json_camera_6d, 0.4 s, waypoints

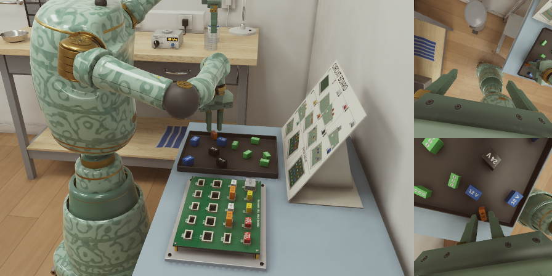R 24 -35 1331, -1 88 47, -94 15 -31, 25. L 26 -410 1457, 0 88 48, -4 48 -88, 110. Base. Camera 654, 0 -88 -48
{"right": {"position": [0.024, -0.035, 1.331], "rotation": [0.346, 0.443, -0.827, -0.938, 0.155, -0.309], "gripper": 0.025}, "left": {"position": [0.026, -0.410, 1.457], "rotation": [0.999, 0.023, -0.033, -0.040, 0.478, -0.878], "gripper": 0.110}, "base": [0.000, 0.000, 0.000]}

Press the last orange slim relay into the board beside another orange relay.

{"right": {"position": [0.024, -0.023, 1.337], "rotation": [0.346, 0.443, -0.827, -0.938, 0.157, -0.309], "gripper": 0.025}, "left": {"position": [0.026, -0.410, 1.457], "rotation": [0.999, 0.022, -0.033, -0.040, 0.478, -0.878], "gripper": 0.110}, "base": [0.000, 0.001, 0.000]}
